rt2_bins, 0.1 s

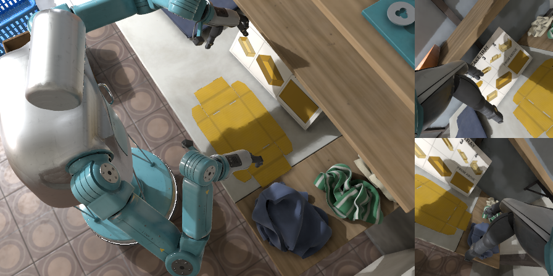R 421 -308 1044, 0 0 -100, 100 0 0, 96, tips 15 -12 123, 21 106 124, 4 106 125. L 543 45 1126, 0 0 -100, -100 0 0, 96, tips 15 12 123, 21 -106 124, 4 -106 125. Base. Camera 274 -601 2155, 9 35 -93, 93 -38 -5

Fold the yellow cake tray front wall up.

0 128 128 128 128 128 128 0 128 128 128 128 128 128 128 128 128 128 128 128 128 128 128 0 128 128 128 128 128 128 128 128 128 128 128 128
